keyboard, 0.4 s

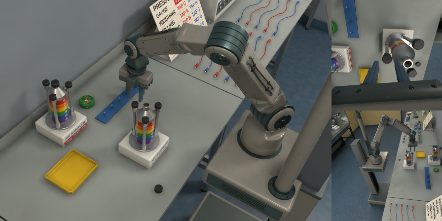R -32 976 1030, -1 100 0, 91 1 -41, 35. Base. Camera 1249, 6 71 70, 100 -8 0

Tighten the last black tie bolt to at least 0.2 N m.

> d5 r9 q29
